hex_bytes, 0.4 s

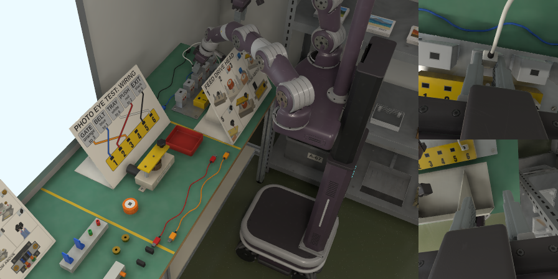R 148 1144 1784, -6 100 4, 46 -1 89, 40. L -41 1350 1699, -34 93 16, 46 2 89, 17. Base. Camera 1456, 1 73 68, 100 -1 0

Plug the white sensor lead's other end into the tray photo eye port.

7FF80580180080080093279B7DA842800800800FF7800800800
